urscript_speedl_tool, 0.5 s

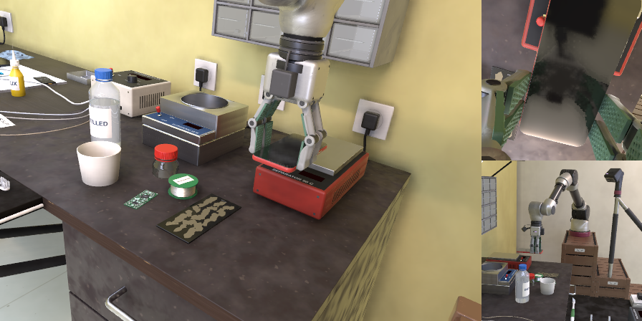R 94 228 569, 0 100 -1, 83 0 -56, 73. Camera 355, 5 41 91, 99 -11 0

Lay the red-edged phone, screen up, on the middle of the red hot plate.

speedl(in_tool([0.231, 0.008, 0.014, 0.00, 0.00, 0.02]), a=5)
rq_move(125)
